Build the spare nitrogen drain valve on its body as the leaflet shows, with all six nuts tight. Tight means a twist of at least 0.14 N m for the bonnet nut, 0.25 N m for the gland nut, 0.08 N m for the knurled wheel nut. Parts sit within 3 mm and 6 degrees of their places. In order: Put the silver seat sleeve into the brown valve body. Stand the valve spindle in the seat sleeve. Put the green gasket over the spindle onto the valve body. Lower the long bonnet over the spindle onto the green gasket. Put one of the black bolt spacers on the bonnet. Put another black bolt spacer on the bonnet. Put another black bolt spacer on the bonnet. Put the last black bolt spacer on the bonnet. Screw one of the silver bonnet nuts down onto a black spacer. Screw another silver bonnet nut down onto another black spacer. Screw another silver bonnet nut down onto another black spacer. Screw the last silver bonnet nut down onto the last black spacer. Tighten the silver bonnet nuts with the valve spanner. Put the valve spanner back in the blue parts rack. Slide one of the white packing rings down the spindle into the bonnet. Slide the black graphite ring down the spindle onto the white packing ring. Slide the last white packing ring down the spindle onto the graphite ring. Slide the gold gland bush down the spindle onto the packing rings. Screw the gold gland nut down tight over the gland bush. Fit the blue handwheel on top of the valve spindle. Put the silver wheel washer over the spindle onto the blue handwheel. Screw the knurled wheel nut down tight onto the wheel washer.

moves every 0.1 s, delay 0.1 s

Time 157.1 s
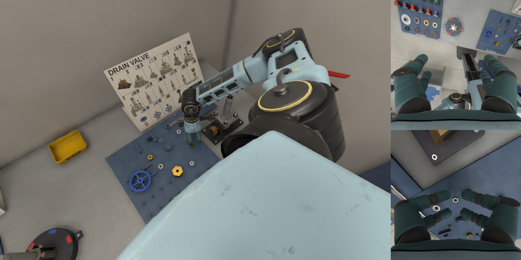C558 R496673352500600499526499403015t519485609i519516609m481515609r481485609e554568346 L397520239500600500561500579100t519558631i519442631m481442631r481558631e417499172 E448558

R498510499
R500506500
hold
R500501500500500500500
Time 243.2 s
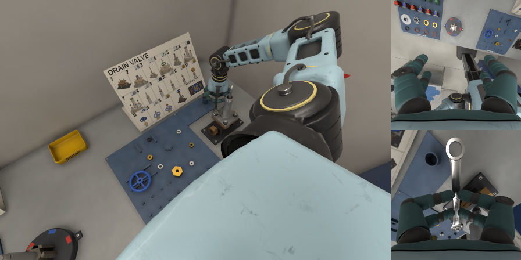C558 R525656390500600500599500486003t519491609i519510609m481511609r481491609e566556343 L397520239500600500561500579100t519558631i519442631m481442631r481558631e417498172 E448558

R504499498500506500500
R504499498500506500500
R504499498500506500500
R504499498500506500500
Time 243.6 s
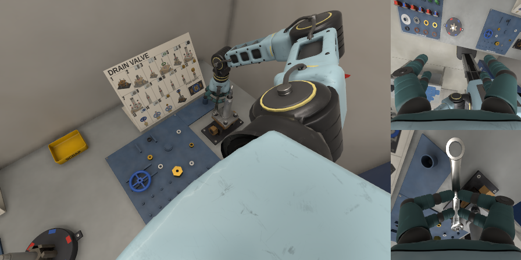C558 R526656390500600500598500479003t519491609i519510609m481511609r481491609e566556343 L397520239500600500561500579100t519558631i519442631m481442631r481558631e417498172 E448558

Rt500508494m500485486
R502499498500503500500
hold
hold
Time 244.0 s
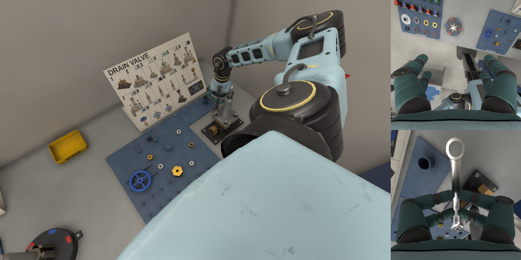C558 R527656390500600499597500475003t519491609i519510609m481510609r481490609e567556343 L397520239500600500561500579100t519558631i519442631m481442631r481558631e417498172 E448558

hold
R498498499501497500500t500508495i500487489m500486487r500513489
R496498500501494500500t500506496i500489491m500488489r500511491
R496498501t500505497i500490492m500489491r500509492
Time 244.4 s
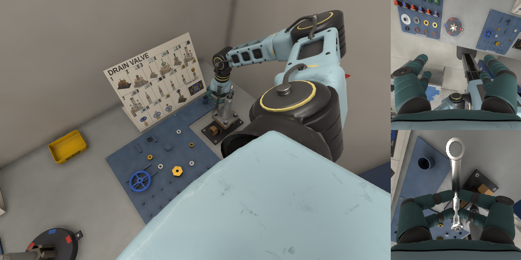C558 R526656390500600500598500478003t519491609i519510609m481510609r481490609e567556343 L397520239500600500561500579100t519558631i519442631m481442631r481558631e417498172 E448558

R499498504500499500500t500504498i500491493m500490492r500508493
R499494510i500492494m500491493r500508494
R499488517i500493494m500492493r500507494
R493482522500496500500t500503498i500493495e488500506
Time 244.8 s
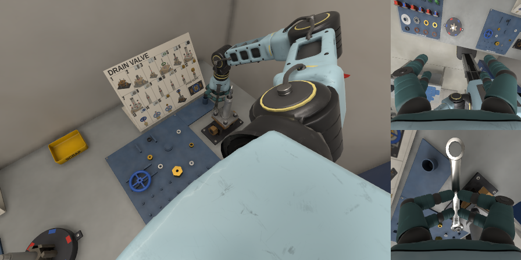C558 R526655394500600500598500479003t519490609i519510609m481510609r481490609e565556344 L397520239500600500561500579100t519558631i519442631m481442631r481558631e417498173 E448558

R488479523500490500500i500494495m500493494r500507495
R479477519501480500500
R474478513501472500500i500495496m500494495r500507495
R468481502501464500500m500494496
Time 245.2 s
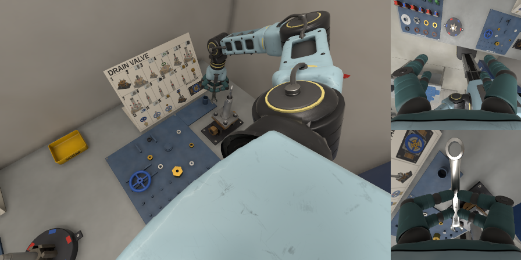C558 R520648401500600500600500499003t519490610i519509608m481510608r481490609e560557346 L397520239500600500561500579100t519558631i519442631m481442631r481558631e417498172 E448558

R465486492500460500500
R465493482500457500500
R467500475500457500500
R472509471500461500500i500495497
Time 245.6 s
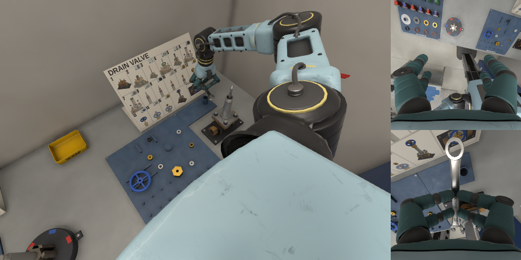C558 R507645397500600500587500549003t519490610i519509608m481510608r481490609e557557347 L397520239500600500561500579100t519558631i519442631m481442631r481558631e417498172 E448558

R478516471500467500500
R488521474500479500500
R497522479500490501500
R504519486500497501500
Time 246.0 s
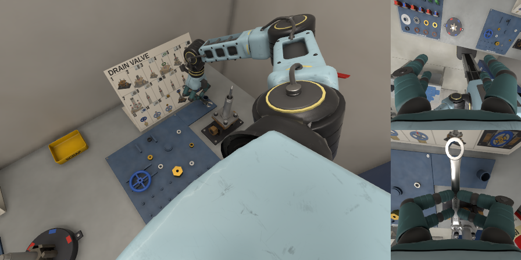C558 R502652388501600500568499573003t519490610i519509608m481510608r481490609e556559347 L397520239500600500561500579100t519558631i519442631m481442631r481558631e417498172 E448558

R506514491
R506509495
R504505496m500495497r500507494
hold
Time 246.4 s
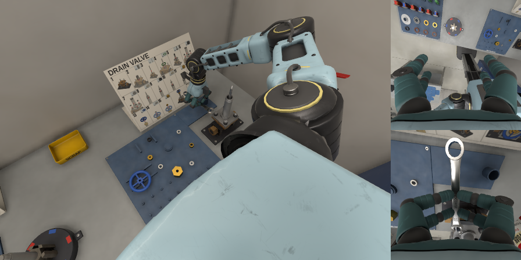C558 R504656386500600500568500573003t519490610i519510608m481510608r481490609e556560347 L397520239500600500561500579100t519558631i519442631m481442631r481558631e417498172 E448558

hold
hold
hold
hold
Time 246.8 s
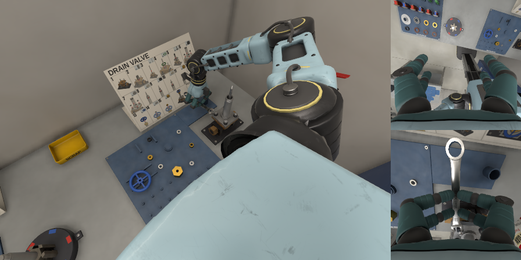C558 R504656385500600500568500573003t519490609i519510609m481510609r481490609e556560347 L397520239500600500561500579100t519558631i519442631m481442631r481558631e417498172 E448558

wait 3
Rt500504497m500494496r500507494
R501499498500498500500t500506496i500492494m500491494r500510492
R502499496500497500500
R503499496
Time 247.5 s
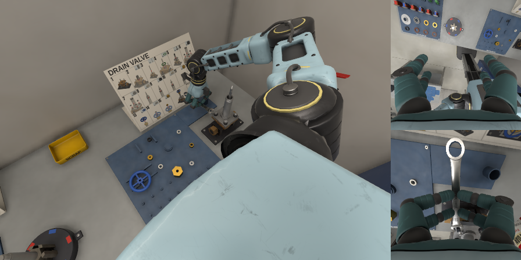C558 R504656385500600500567500575003t519491609i519510609m481510609r481490609e556560347 L397520239500600500561500579100t519558631i519442631m481442631r481558631e417498172 E448558

R504499496
R504499497i500491493
R504499498
R504499499
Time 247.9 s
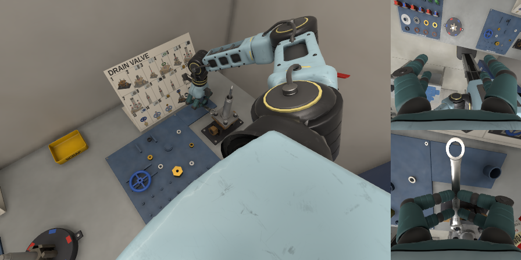C558 R505656385500600500566500575003t519491609i519510609m481510609r481490609e557560347 L397520239500600500561500579100t519558631i519442631m481442631r481558631e417498172 E448558

R504499499
R504498498
R505498497
R505499496
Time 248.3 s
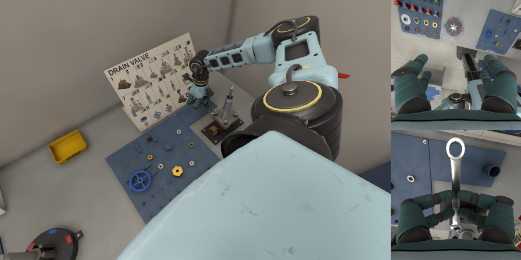C558 R506656384500600500566500575003t519491609i519510609m481510609r481490609e559559346 L397520239500600500561500579100t519558631i519442631m481442631r481558631e417498172 E448558

R505499496
R504499497
R504499497
hold
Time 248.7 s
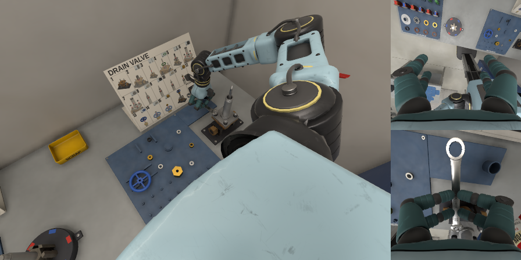C558 R508656383500600500566500575003t519491609i519510609m481510609r481490609e560559346 L397520239500600500561500579100t519558631i519442631m481442631r481558631e417498172 E448558

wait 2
Rt500507495i500490492m500490493r500511491
R501499499500501500500t500509493i500487489m500487490r500514488
R501499500500502500500m500486489r500515487
R502499501500504500500t500509492i500486488
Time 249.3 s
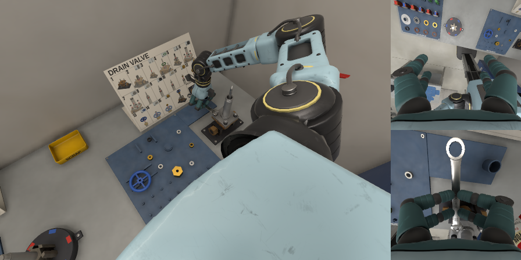C558 R508656383500600500567500575003t519491609i519510609m481510609r481490609e560559346 L397520239500600500561500579100t519558631i519442631m481442631r481558631e417498172 E448558

R503499501500505500500
R503499501500505500500
R504499502500506500500
R504498502501506500500
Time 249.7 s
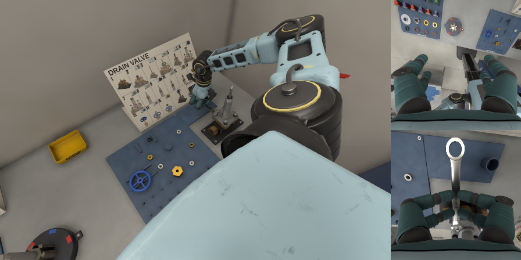C558 R509656384500600500571500571003t519491609i519510609m481510609r481490609e560559346 L397520239500600500561500579100t519558631i519442631m481442631r481558631e417498172 E448558

R504498502501506500500
R504499502500506500500
R503499501500505500500
R504499502500506500500
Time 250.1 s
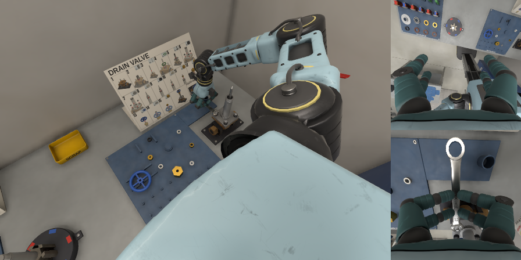C558 R510656385500600500576500565003t519491609i519510609m481510609r481490609e561559346 L397520239500600500561500579100t519558631i519442631m481442631r481558631e417498172 E448558

R504499502500506500500
R504499502500506500500
R504499502500506500500
R503499501500505500500
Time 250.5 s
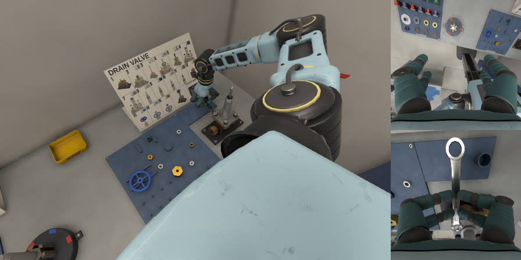C558 R511656386500600500580500560003t519490609i519510609m481510609r481490609e561559346 L397520239500600500561500579100t519558631i519442631m481442631r481558631e417498173 E448558

R504499501500506500500
R504499501500506500500
R504499501500506500500
R504499501500506500500
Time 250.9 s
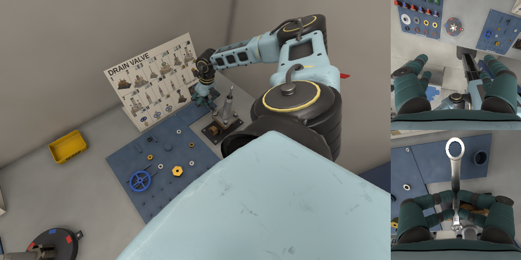C558 R512656387500600500584500554003t519490609i519510609m481510609r481490609e561558345 L397520239500600500561500579100t519558631i519442631m481442631r481558631e417498172 E448558

R504499501500506500500
R504499501500506500500
R505499501500506500500
R505499501500506500500
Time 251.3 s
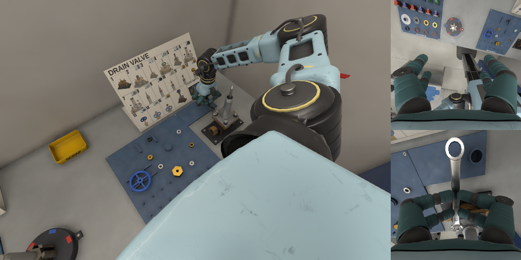C558 R513656388500600500587500549003t519490609i519510609m481510609r481490609e561558345 L397520239500600500561500579100t519558631i519442631m481442631r481558631e417498172 E448558

R505499501500506500500
R505499501500506500500
R505499501500506500500
R505499501500506500500
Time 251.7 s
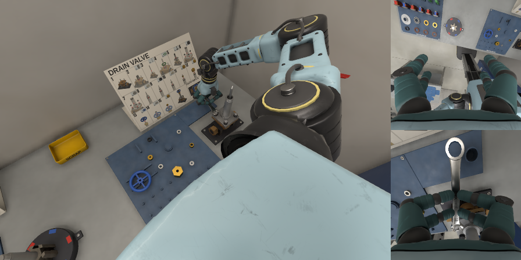C558 R514656388500600500591500542003t519490609i519510609m481510609r481490609e562558345 L397520239500600500561500579100t519558631i519442631m481442631r481558631e417498172 E448558

R505499501500506500500
R505498501501506500500
R505498501501506500500
R505499501500506500500
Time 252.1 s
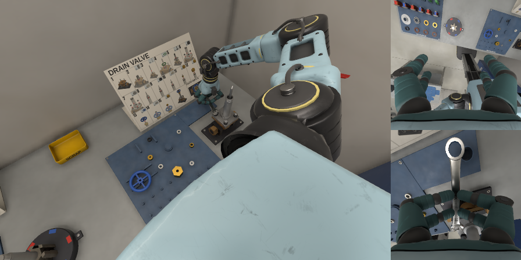C558 R516656389500600500593500536003t519490609i519510609m481510609r481490609e562558345 L397520239500600500561500579100t519558631i519442631m481442631r481558631e417498172 E448558

R505499501500506500500
R505499500500506500500
R505499500500506500500
R505499500500506500500
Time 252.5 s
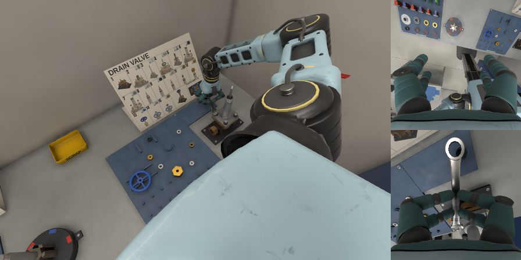C558 R517656389500600500596500529003t519490609i519510609m481510609r481490609e563558345 L397520239500600500561500579100t519558631i519442631m481442631r481558631e417498172 E448558

R505499500500506500500
R505499500500506500500
R505499500500506500500
R505499500500506500500
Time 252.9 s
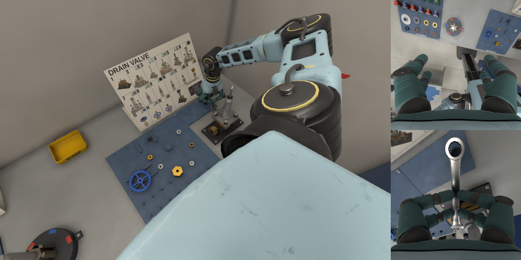C558 R518656390500600500597500522003t519490609i519510609m481510609r481490609e563558345 L397520239500600500561500579100t519558631i519442631m481442631r481558631e417498172 E448558

R505499500500506500500
R505499500500506500500
R505499500500506500500
R505498500501505500500
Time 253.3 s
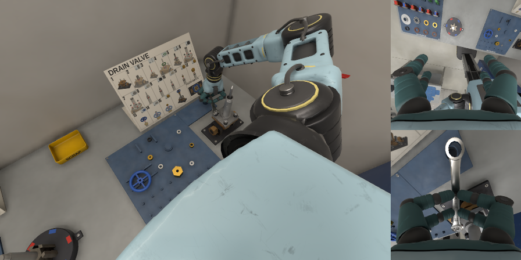C558 R519656390500600500599500516003t519490609i519510609m481510609r481490609e563558345 L397520239500600500561500579100t519558631i519442631m481442631r481558631e417498172 E448558

R504498499501504500500
hold
R503499499500502500500
R503499499500502500500
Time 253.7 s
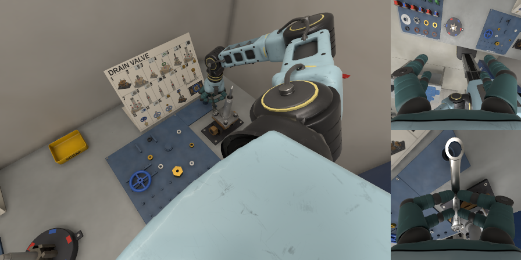C558 R520656390501600500599499512003t519490609i519510609m481510609r481490609e564557344 L397520239500600500561500579100t519558631i519442631m481442631r481558631e417498172 E448558

R503499499500503500500
R503499499500503500500
R503499499500503500500
hold
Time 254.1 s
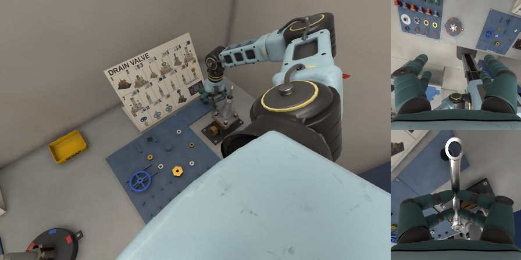C558 R521656390501600500600499510003t519490609i519510609m481510609r481490609e564557344 L397520239500600500561500579100t519558631i519442631m481442631r481558631e417498172 E448558

R503499499500502500500
R503499499500503500500
hold
R503499499500503500500
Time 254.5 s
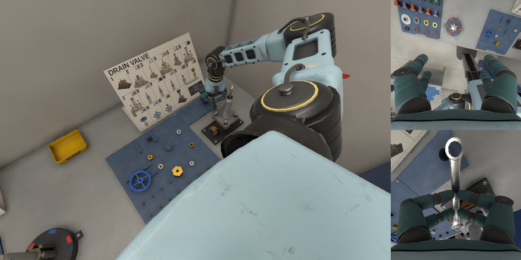C558 R521656390501600500600499507003t519490609i519510609m481510609r481490609e564557344 L397520239500600500561500579100t519558631i519442631m481442631r481558631e417498172 E448558

hold
R503499499500503500500
R503499499
R503499499500503500500
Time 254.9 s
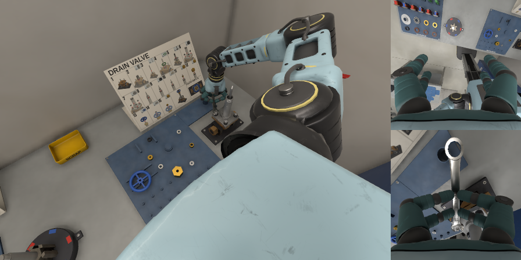C558 R521656390501600500600499505003t519490609i519510609m481510609r481490609e564557344 L397520239500600500561500579100t519558631i519442631m481442631r481558631e417498172 E448558

R503499499500503500500
R504499499500504500500
R505498499501505501500
R505498499501506501500
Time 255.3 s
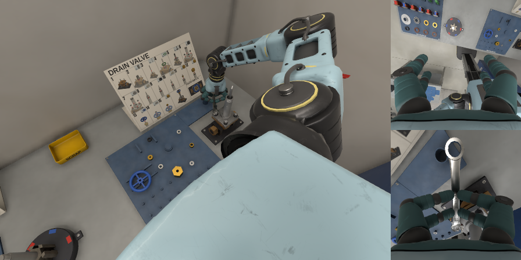C558 R522656390501600499600499502003t519490609i519510609m481510609r481490609e565557344 L397520239500600500561500579100t519558631i519442631m481442631r481558631e417498172 E448558

R505499499500506500500
R505499499500505500500
hold
hold
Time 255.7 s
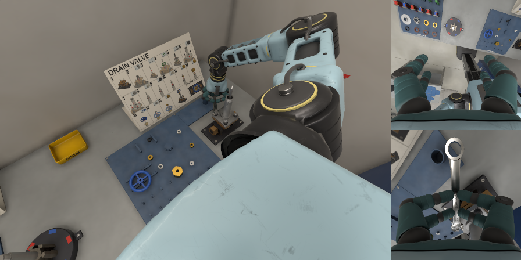C558 R523656390500600500600500496003t519490609i519510609m481510609r481490609e565557344 L397520239500600500561500579100t519558631i519442631m481442631r481558631e417498172 E448558

hold
R499499499500497500500
R497499499500494500500
hold
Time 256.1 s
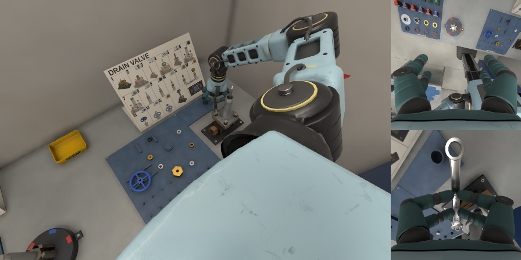C558 R523656390500600500600500499003t519490609i519510609m481510609r481490609e565557344 L397520239500600500561500579100t519558631i519442631m481442631r481558631e417498172 E448558

R499499499500497500500t500509494m499486488
hold
hold
hold
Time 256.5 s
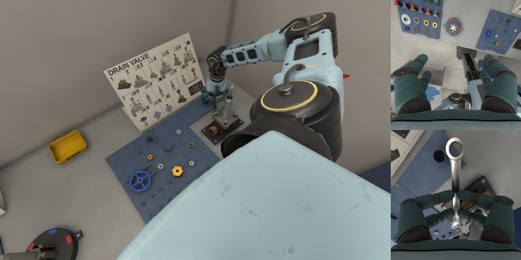C558 R522656390501600500600499501003t519490609i519510609m481510609r481490609e564557344 L397520239500600500561500579100t519558631i519442631m481442631r481558631e417498172 E448558

R500499501500500500500t500507495i499488490m499488490r499512490
R500498504500501500500t500506496i499490492m499490492r499511491
R498494510t500505497i499491493m499491493r499510493
R497489516i499492493m499492493r499509493
R494482522500494500500t500504498i499493494m499493494r499508494
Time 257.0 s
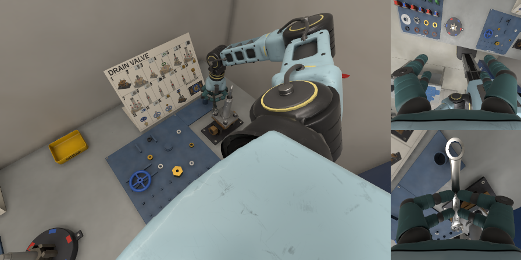C558 R522655394501600500600499500003t519490609i519510609m481510609r481490609e563558345 L397520239500600500561500579100t519558631i519442631m481442631r481558631e417498173 E448558

R492478524500487500500m499493495r499508494
R492479522500481500500i499494495m499494495r499507494e486498506
R494484518501478500500i499494495
R497494513501478500500m499494496r499507495
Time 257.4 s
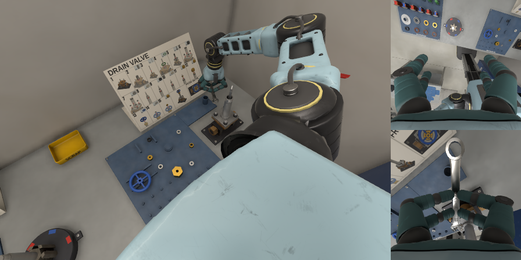C558 R519648402501600499598500520003t519490609i519510609m481510609r481490609e558557346 L397520239500600500561500579100t519558631i519442631m481442631r481558631e417498172 E448558

R500504509501480500500i499494495m499494496r499507495
R505514502500484500500t500503498i499494495m499494496
R508519495500487500500i499494495m499494496r499506495
R509517492m499494496r499506495
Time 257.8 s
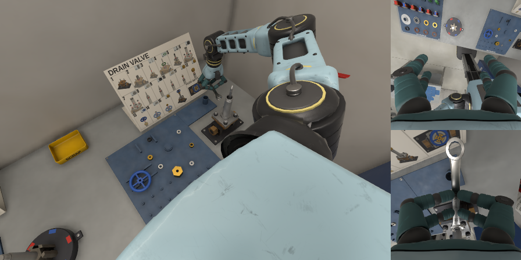C558 R520652404500600499592500540003t519490609i519510609m481510609r481490609e556560347 L397520239500600500561500579100t519558631i519442631m481442631r481558631e417498172 E448558

R507512492501496500500i499495496m499495496r499506495
R505507493i499495496r499506495
hold
R501501497
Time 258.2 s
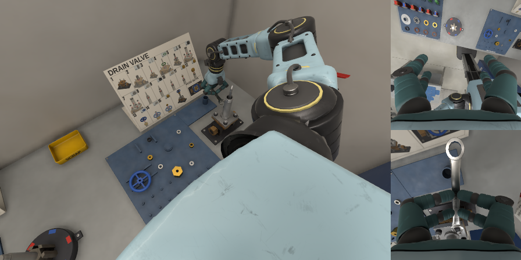C558 R522656402500600500590500544003t519490609i519510609m481510609r481490609e557560347 L397520239500600500561500579100t519558631i519442631m481442631r481558631e417498172 E448558

hold
hold
hold
hold
hold
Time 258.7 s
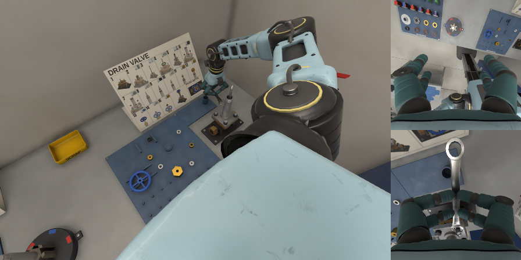C558 R522656402500600500590500543003t519490609i519510609m481510609r481490609e557560347 L397520239500600500561500579100t519558631i519442631m481442631r481558631e417498172 E448558

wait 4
Rt500504497i499494495m499494497r499507495
R501499497500501500500t500506496i499491493m499491495r499509493
R502498496500501501500m499491494r499510492
R503498495m499491494r499510492
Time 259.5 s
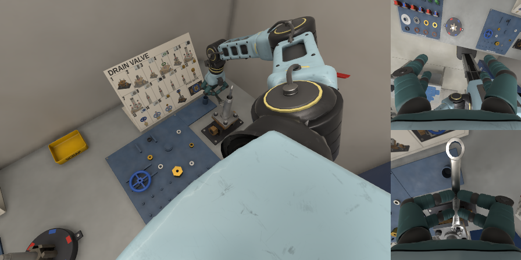C558 R522656401500600500590500543003t519491609i519510609m481510609r481490609e557560346 L397520239500600500561500579100t519558631i519442631m481442631r481558631e417498172 E448558

R503498495i499491492r499510492
R503499496
R503499497
R503499497
